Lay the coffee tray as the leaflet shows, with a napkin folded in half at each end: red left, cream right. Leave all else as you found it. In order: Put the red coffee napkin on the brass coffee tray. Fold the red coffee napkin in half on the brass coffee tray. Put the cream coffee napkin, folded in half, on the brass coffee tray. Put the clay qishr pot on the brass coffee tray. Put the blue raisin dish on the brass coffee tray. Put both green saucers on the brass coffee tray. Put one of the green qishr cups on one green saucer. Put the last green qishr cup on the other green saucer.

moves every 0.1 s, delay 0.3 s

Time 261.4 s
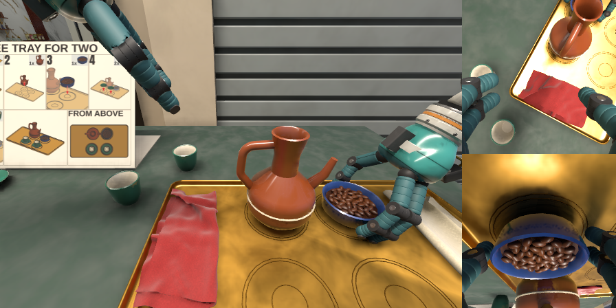C530 R551556309453588502495500400097t500442646i512557647m488557647e624474256 L478510311546586521542500409084t500551645i512450647m488450647e384456266 E500530

Rt500497500i500503500m500502500
hold
Rt500498500m500502500
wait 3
R501496500m500501500 L499500500499498501500t500501500i500499500m500499500
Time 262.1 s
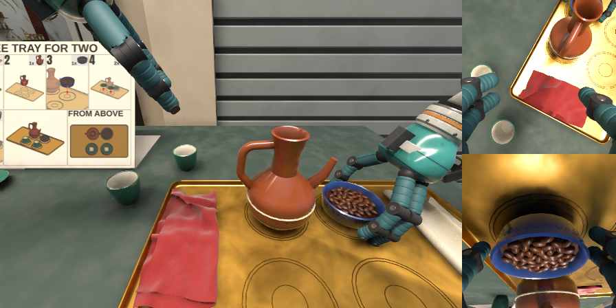C530 R551556309453588502495500400104t500439646i512560647m488560647e624474256 L478510311546586521542500409084t500551645i512450647m488450647e384456266 E500530

R502492500t500499500i500502500m500502500 L499501499499496502500t500502500i500498500m500498500
R502487500 L499502499499493504500
R502483499500500499500t500498500i500502500m500502500 L499503499497489505500t500503500i500497500m500497500e508492505
R504480499500501499500 L498503500496487505500e508492506
R507480499500502499500t500498500i500501500 L497503500496486505500t500503500i500497500m500497500e508494506
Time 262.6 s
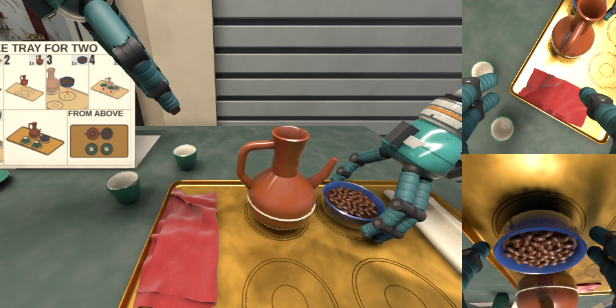C530 R552554309453588502495500400105t500438646i512561647m488561647e624473256 L478510311543587522546500411086t500552645i512449647m488449647e385455266 E500530

R510483498499503498500m500501500 L496505500496484504500
R512481500500504497500i500501500m500501500 L496502500496483504500t500503500i500497500m500497500
R512484498499504496500 L495504500495483504500
R511484498500504496500t500499500i500501500m500501500 L495504501496483504500t500503500i500497500m500497500
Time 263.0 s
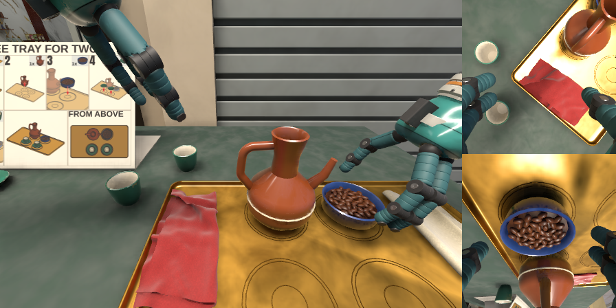C530 R554546309454589503493500400109t500436645i512562647m488562647e626469253 L476512311532592525563499422091t500555646i512447647m488446647e388453269 E500530

R512484499500505497500i500501500m500501500 L495504501496483504500
R511484499499505497500i500502500m500502500 L495504500496483504500t500503500i500497500m500497500
R508484499498506496500 L495504500495483503500t500502500
R505485498498508495500t500499500 L494504501495483502500t500503500i500497500m500497500
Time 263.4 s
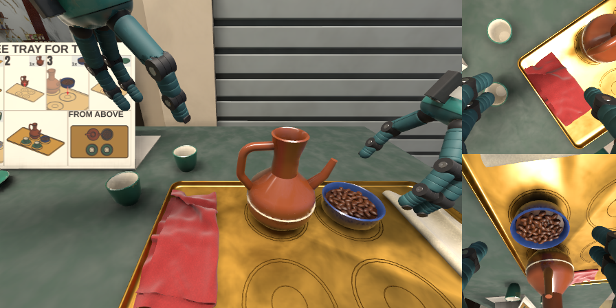C530 R560538308460591506486500401111t500435645i512563647m488563647e628463250 L474514311519595525581499442097t500558646i512444647m488444647e392452271 E500530

R502486498497510495500 L494504501495483501500
R500487498497512495500t500499500i500501500m500501500 L494503501496483500500t500503500i500497500m500497500
R499488498497513494500 L494503501496482499500
R498488498496513494500t500499500i500501500m500501500e495490506 L494503501495482499500t500503500i500497500m500497500e502498501
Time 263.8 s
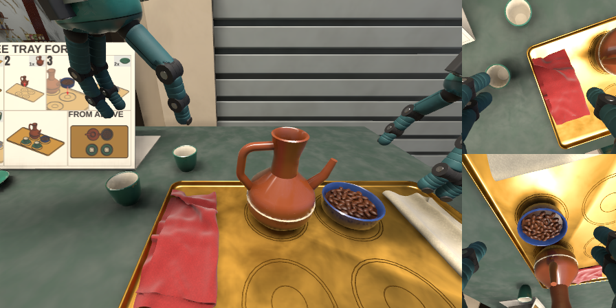C530 R563531308466594508475499403113t500434645i512565647m488565647e629458247 L471516311510597522594499465102t500560646i512441647m488441647e395452274 E500530

R498489498496512495500m500501500e495490506 L494504501495483500500e503497502
R498488498496512495500t500499500i500501500m500501500 L494503502496483500500t500502500i500497500m500497500
R498488497496512494500t500499500m500501500 L494504501496483500500
R497487498497512494500t500499500i500502500m500501500 L494503502496483499500t500502500i500497500m500497500
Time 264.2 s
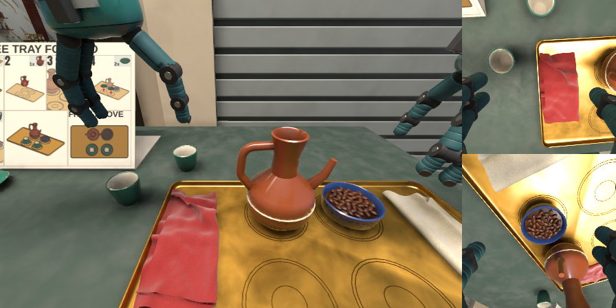C530 R563526307476597508456497410116t500433645i512566647m488566647e628455249 L468517312505598517600496492108t500564646i512438647m488438647e396452275 E500530

R497487499497512495500i500501500 L494503501495483499500t500502500
R498487499496513495500t500499500i500501500m500501500 L494503501495482500500t500503500i500497500m500497500
R498488498496513494500m500501500 L494504502495482500500
R498488498496512494500t500499500i500501500m500501500 L494504501496483500500t500503500i500497500m500498500
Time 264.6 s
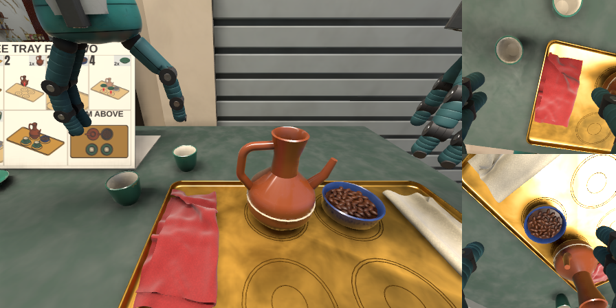C530 R562520306486599507440497420118t500432645i512567647m488567647e626451252 L465519312502599511598496519114t500566646i512435647m488435647e397452275 E500530

R498488498497511495500m500501500 L494504501496484500500
R497489498497511495500 L494504501496485499500m500499500
R498492498497509496500 L496503500497489499500
R499496499498505498500 L497501500498492500500
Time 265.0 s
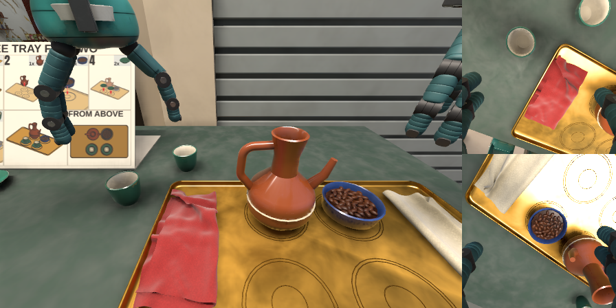C530 R562515305495600503426498433121t500431645i512568647m488568647e622449255 L463520312500600505590498545120t500569645i512432647m488432647e397453276 E500530

R500498500
hold
R500500500500500500500
hold
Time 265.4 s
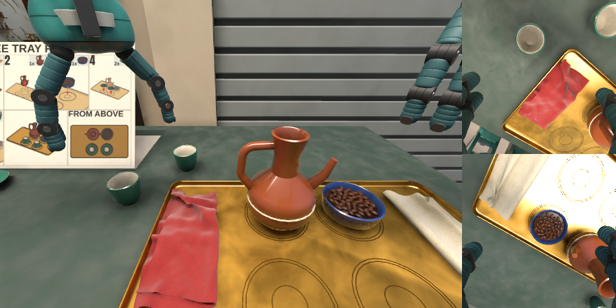C530 R561512304500600500419500442122t500430645i512569647m488569646e620447258 L461521312500600500581500558122t500570645i512431647m488431647e397454275 E500530

hold
B500501500
R500500500 B500504500
B500508500
B500511500
B500513500
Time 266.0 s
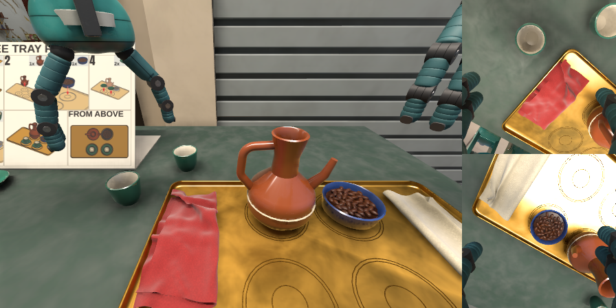C530 R561512304500600500419500442121t500430645i512569647m488569646e620447258 L461521312500600500581500558122t500570645i512431647m488431647e397454276 E500530

B500516500
B500519500
B500522500
B500524500
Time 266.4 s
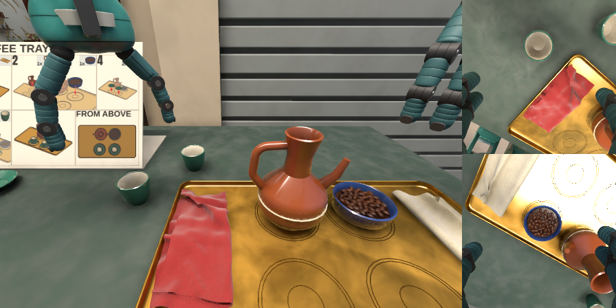C530 R561512304500600500419500442121t500430645i512569647m488569646e621447258 L461521312500600500581500558122t500570645i512431647m488431647e398454276 E500530

B500526500
B500528500
B500531500
B500532500
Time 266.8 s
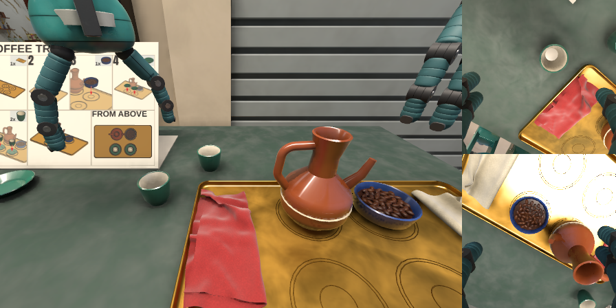C530 R561512304500600500419500442121t500430645i512569647m488569646e621447258 L461521312500600500581500558122t500570645i512431647m488431647e398454276 E500530

B500534500
B500535500
B500536500
B500537500
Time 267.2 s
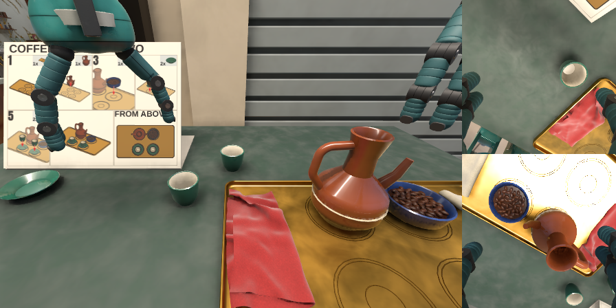C530 R561512304500600500419500442121t500430645i512569647m488569646e622447258 L461521312500600500581500558122t500570645i512431647m488431647e399454276 E500530

B499538500
B499539501
B500539501
B500538500
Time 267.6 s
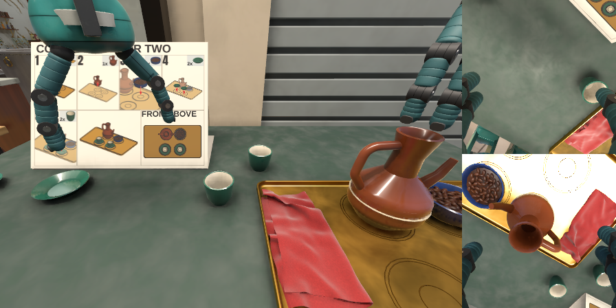C530 R561512304500600500419500442121t500430645i512569647m488569646e622447258 L461521312500600500581500558122t500570645i512431647m488431647e399454276 E500530

B500538500
B500538500
B500537500
B500536500
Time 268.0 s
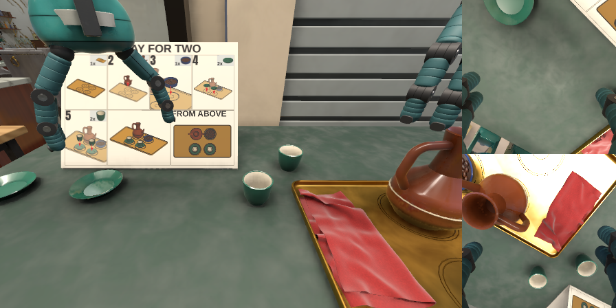C530 R561512304500600500419500442121t500430645i512569647m488569646e622447258 L461521312500600500581500558122t500570645i512431647m488431647e399454275 E500530

B500535500
B500533500
B500531500
B500530500
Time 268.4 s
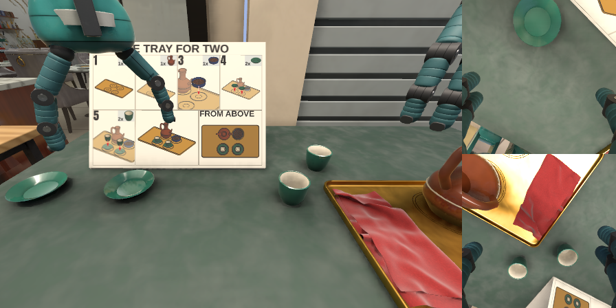C530 R561512304500600500419500442121t500430645i512569647m488569646e622447258 L461521312500600500581500558122t500570645i512431647m488431647e399454276 E500530

B500528500
B500526500
B500523500
B500520500
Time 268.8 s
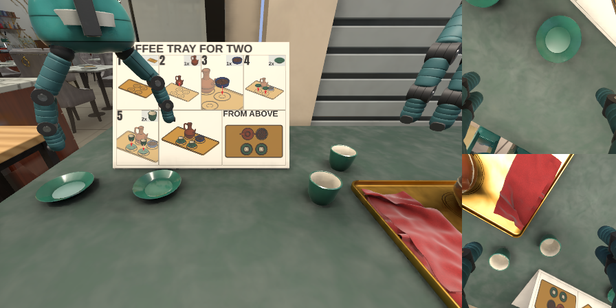C530 R561512304500600500419500442121t500430645i512569647m488569646e621447258 L461521312500600500581500558122t500570645i512431647m488431647e398454276 E500530

B500518500
B500515500
B500512500
B500509500
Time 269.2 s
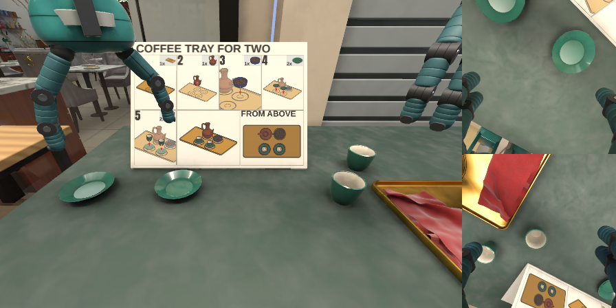C530 R561512304500600500419500442121t500430645i512569647m488569646e621447258 L461521312500600500581500558122t500570645i512431647m488431647e398454276 E500530

B500506500
B500503500
hold
hold
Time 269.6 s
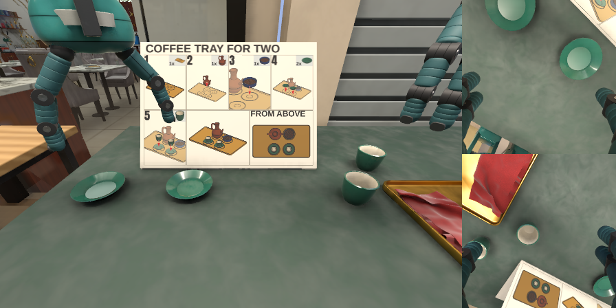C530 R561512304500600500419500442121t500430645i512569647m488569646e620447258 L461521312500600500581500558122t500570645i512431647m488431647e397454276 E500530

R495502501 L498501501
R487504502 L496502502
R476506504 L492503503
R466508506 L488504504
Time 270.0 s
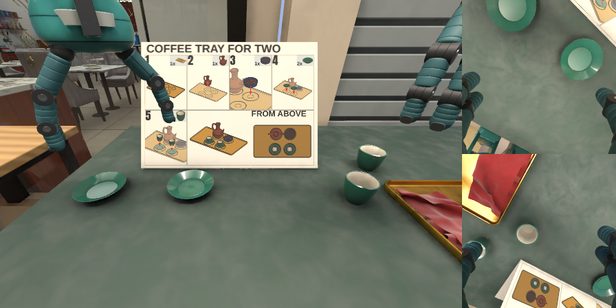C530 R561512304500600500419500442121t500430645i512569647m488569646e620447258 L461521312500600500581500558122t500570645i512431647m488431647e397454276 E500530

R458510508 L485506506
R453512509 L484507507
R452513509e462506529 L483506507
R452513510e460505526 L483506507
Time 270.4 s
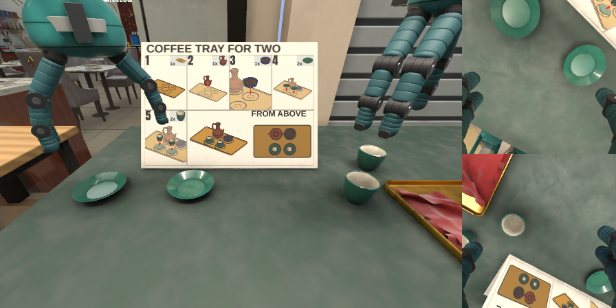C530 R549515306500600500419500442121t500430645i512569647m488569646e613449265 L457523314500600500582500558122t500570645i512431647m488431647e395454274 E500530

R452513510 L482506506
R452513509 L482505506t500498500
R451513508 L483506506t500499500i500501500m500501500
R451512509i500499500m500499500 L484506506
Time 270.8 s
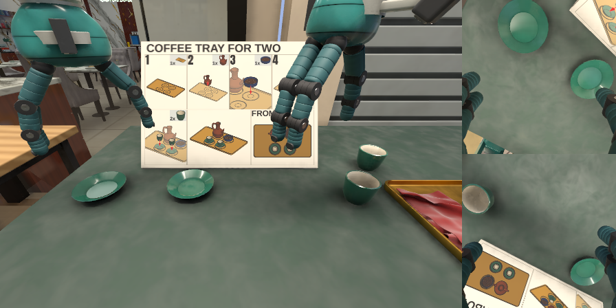C530 R527520311500600500419500442121t500430645i512569647m488569646e597452278 L450526317500600500581500558122t500570645i512431647m488431647e391456272 E500530

R452513509 L484507506
R455515510e453509507 L485508506
R461518511e457510504 L487512505
R467519513501500500500t500502501m500499500 L489516505
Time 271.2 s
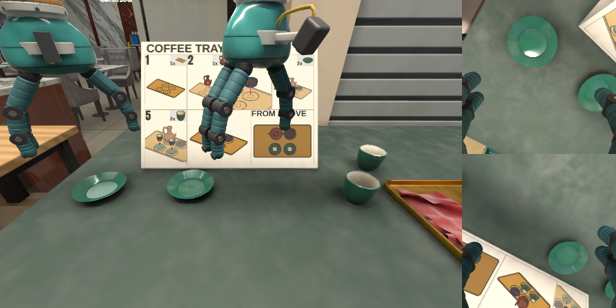C530 R506526315500600499419500442121t500430645i512568647m488568647e577457287 L442528320500600500581500558120t500569645i512432647m488432647e388457270 E500530

R473524514t500501500 L492520505t500496501i500503501m500503501
R477523515t500501500 L494520506t500500501i500499500m500499500
R480522512i500499500 L496520506t500497501i500502501m500502501
R483519510 L496518505t500494501i500505501m500505501
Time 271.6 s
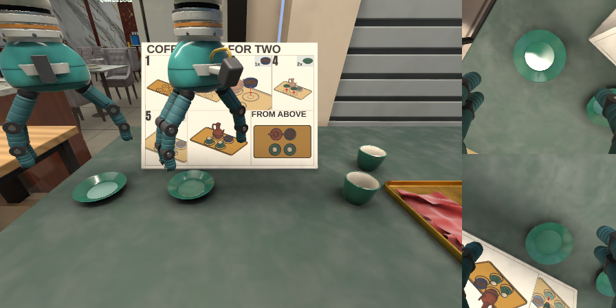C530 R489535320501600499419500442119t500431646i512568647m488567647e557463289 L437535322500600500581500558120t500569645i512432647m488432647e387460269 E500530

R488513508 L497513503t500489502i500509502m500509502
R493507505 L498507502t500489502i500508502
R497503502 L499503501t500506498i500496498m500496498
hold
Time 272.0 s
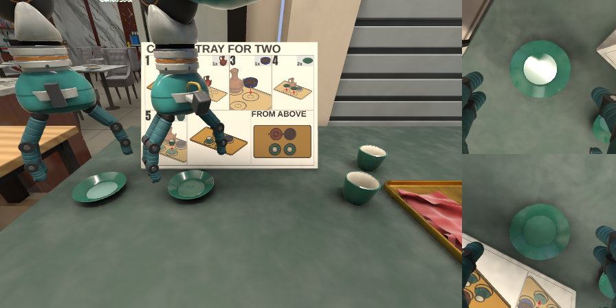C530 R481544325501600499418500442118t500432645i512567647m488567647e544470287 L434543325500600500581500558112t500564647i512435648m488435648e388464270 E500530

Li500493498
Lm500497499
R500501500t500501500m500499500 L500501500t500501500i500499500
R500504500 L500504500i500501500
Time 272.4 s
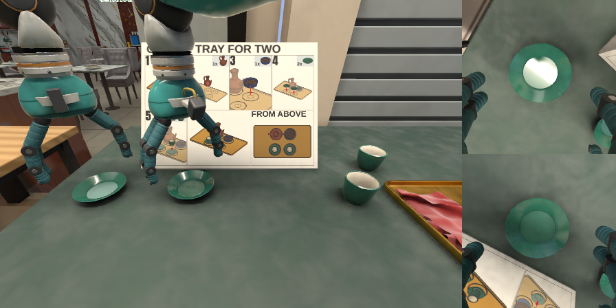C530 R479545326500600500419500442118t500432645i512567647m488567647e541472286 L434544325500600500581500558114t500566646i512435647m488435647e388465270 E500530

R501508501t500501500 L501509500t500498500i500503500m500502500
R502513501t500505501i500496501m500497501 L502515501
R502518501500501500500t500503500i500497500m500497500 L502519502499500500500t500497500i500503500m500503500
R501519502t500503501i500498501m500497501 L501519502t500495501i500503501m500504501
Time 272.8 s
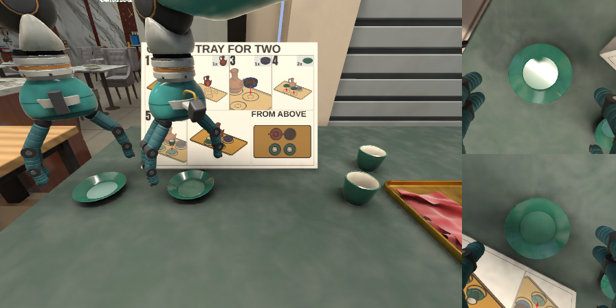C530 R480546326500600500419500442116t500433645i512567647m488566647e541473286 L434545325500600500581500558118t500568645i512433647m488433646e388466270 E500530

R501516502t500508502i500494501m500494501 L501517501t500498500i500502500m500502500
R500514500t500500501i500499500m500499500 L500514500t500497501i500503501m500504501
R499511500500500501500t500505501i500495501m500496501 L500512499t500492502i500507501m500508501
R500508500t500497499i500502499m500502499 L500509499t500499500i500501500m500501500
